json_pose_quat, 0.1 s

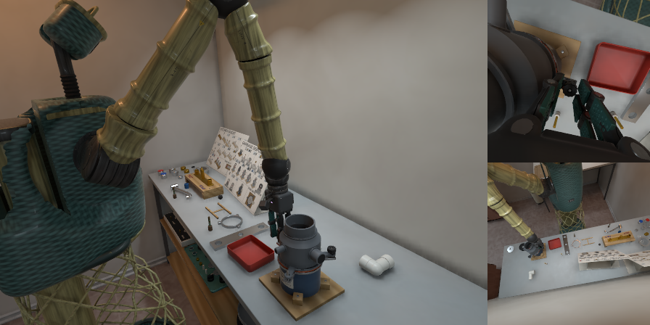R 477 -461 147, -1 -6 -100, 16 99 -6, 28. Base. Camera -89 -1032 667, 57 75 -32, 78 -62 -7
{"arm": {"position": [0.477, -0.461, 0.147], "rotation": [0.004, -0.079, -0.996, 0.031], "gripper": 0.028}, "base": [0.000, 0.000, 0.000]}

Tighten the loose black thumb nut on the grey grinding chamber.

{"arm": {"position": [0.493, -0.464, 0.147], "rotation": [0.003, -0.080, -0.996, 0.031]}}
